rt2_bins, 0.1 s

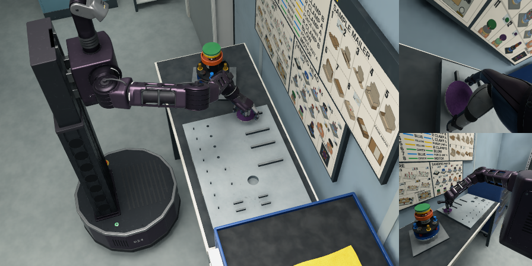R 579 -162 44, 0 -1 -100, 78 -63 0, 81, tips 13 -10 103, 20 87 105, 5 88 105, -8 34 55, -18 33 50. Base. Camera 131 -1399 1577, 12 61 -78, 96 -28 -7

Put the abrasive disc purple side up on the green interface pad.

0 128 128 127 128 128 128 1 128 128 128 128 128 128 128 128 128 128 128 128 128 128 128 128 128 128
